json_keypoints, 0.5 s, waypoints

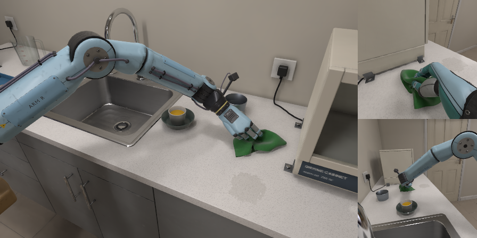R 845 -636 34, 45 -49 -75, -68 -73 7, 0, tips 22 51 120, 23 65 127, 6 49 121, -10 43 56, -22 42 51. Camera 120 -733 600, 71 39 -59, 46 -89 -3
{"arm": {"points": [791.6, -577.4, 124.1, 851.9, -628.5, 33.3, 838.2, -643.1, 34.6], "thumb": [21.6, 50.6, 120.4], "index": [23.2, 64.6, 126.8], "middle": [5.7, 49.1, 121.3], "ring": [-9.9, 43.1, 55.8], "little": [-21.9, 42.0, 51.0]}}

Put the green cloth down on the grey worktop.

{"arm": {"points": [791.6, -577.7, 124.2, 865.9, -613.7, 32.0, 824.2, -658.2, 36.0], "thumb": [13.7, 16.1, 123.6], "index": [23.6, 73.9, 125.0], "middle": [6.7, 76.1, 125.5], "ring": [-9.8, 40.0, 64.5], "little": [-21.4, 39.4, 57.6]}}
